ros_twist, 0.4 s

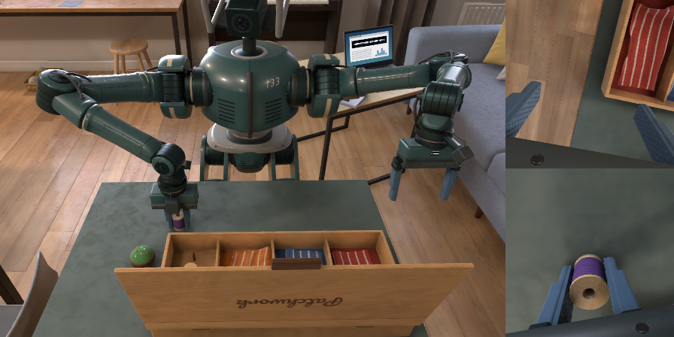R 361 -189 14, 0 0 -100, 0 100 0, 31. L 462 358 202, 17 0 -98, 0 -100 0, 100. Base. Camera 1060 -9 746, -79 1 -62, 2 100 0

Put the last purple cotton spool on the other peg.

right_twist: {linear: {x: 0.001, y: 0.000, z: 0.049}, angular: {x: 0.00, y: 0.00, z: 0.00}}
right_gripper: {position: 0.000}
left_twist: {linear: {x: 0.000, y: 0.000, z: 0.000}, angular: {x: 0.00, y: 0.00, z: 0.00}}
left_gripper: {position: 0.100}
cmd_vel: {linear: {x: 0.000, y: 0.000}, angular: {z: 0.000}}
